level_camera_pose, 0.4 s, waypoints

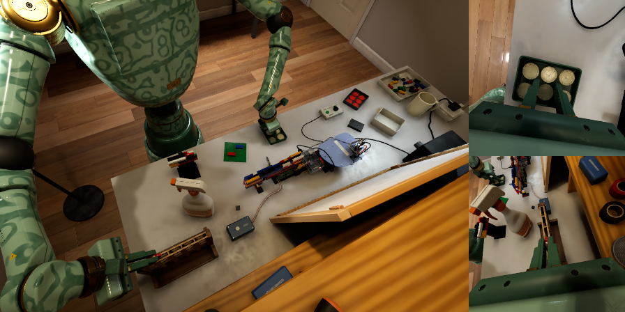R -171 599 61, 58 75 30, 45 1 -89, 5. L 207 830 612, 31 94 12, 39 0 -92, 30. Base. Camera 855, 4 87 50, 100 -5 0
R457650265558575530545501411005 L552708403531594512539500408030 B500500500

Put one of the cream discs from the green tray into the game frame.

R462655269559575529545500411000 L552700403531594512539499408024
